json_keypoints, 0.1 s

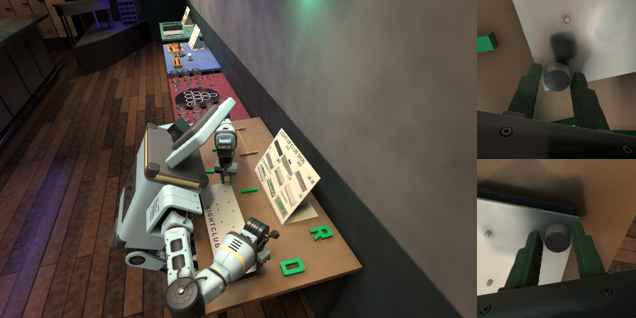R 328 -421 62, 0 0 -100, 41 -91 0, 32. L 332 59 63, 0 0 -100, -89 46 0, 32. Base. Camera 136 -935 1018, 20 76 -62, 96 -27 -2
{"right": {"points": [327.8, -420.4, 182.1, 317.1, -397.3, 62.0, 338.3, -444.4, 62.2]}, "left": {"points": [331.6, 59.7, 182.7, 308.4, 71.4, 62.7, 354.7, 47.1, 62.7]}, "base": [0.0, 0.0, 0.000]}

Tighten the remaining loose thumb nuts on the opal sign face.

{"right": {"points": [327.8, -420.3, 182.1, 316.1, -397.8, 62.0, 339.3, -443.9, 62.2]}, "left": {"points": [331.7, 59.6, 182.5, 308.5, 71.3, 62.5, 354.8, 47.0, 62.6]}}
